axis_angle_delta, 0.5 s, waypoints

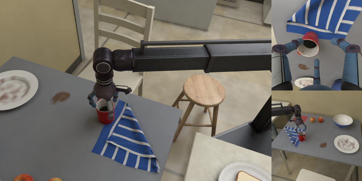R 916 -284 126, 0 0 -100, 89 45 0, 85, tips 0 -50 147, 45 26 146, -44 26 146. Camera 1090 312 897, -31 -60 -73, -91 41 5

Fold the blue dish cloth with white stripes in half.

position: 1.7 8.2 0.0; rotation: 0.00 0.00 1.00 28.3; gripper: 4.9; thumb: 0.0 1.5 0.0; index: -1.9 -1.1 0.0; middle: 1.9 -1.1 0.0
